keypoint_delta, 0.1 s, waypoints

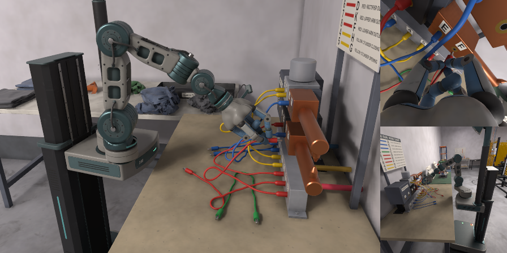R 222 432 942, 72 68 -13, -17 0 -99, 3, tips 0 -10 159, 19 0 156, 0 12 158, 23 0 98. Base. Camera 601, -1 38 93, 100 2 0

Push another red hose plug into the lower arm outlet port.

R502500500499500496501500504t500512494i495500498m500488493r500500501 B500500500
